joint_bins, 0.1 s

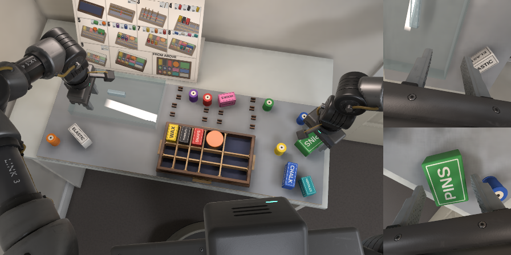R joints 90 45 -127 111 -55 -12 -151, 433 -336 65, 0 0 -100, 84 54 0, 68. L joints 98 31 -129 78 -57 13 -146, 593 338 132, 0 0 -100, -97 25 0, 44. Torso joints 820. Base. Camera 103 57 1113, 35 -2 -93, -8 -100 -1

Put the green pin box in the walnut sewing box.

126 128 128 127 129 127 127 158 128 128 128 128 128 128 128 102 128 128 128 128
